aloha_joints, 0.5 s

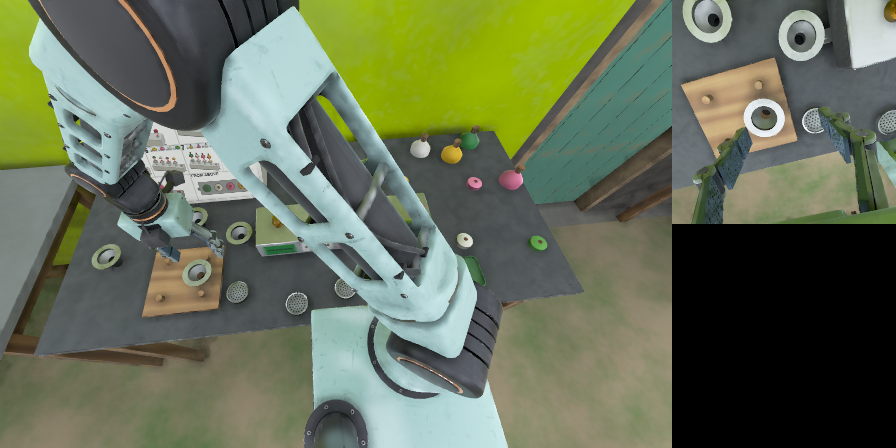R joints -57 34 5 103 -3 44 62, 267 426 953, -1 -1 -100, 3 -100 1, 88. Torso joints 412. Base. Head -4 60. Camera -14 130 1531, 50 -4 -87, -8 -100 0
[-0.992, 0.591, 0.086, 1.805, -0.059, 0.760, 1.076, 0.64, 0.412, 0.000, 0.000, 0.000, -0.078, 1.050]

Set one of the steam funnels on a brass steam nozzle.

[-1.077, 0.738, 0.053, 1.705, -0.053, 0.702, 1.126, 0.64, 0.411, 0.000, 0.000, 0.000, -0.078, 1.050]
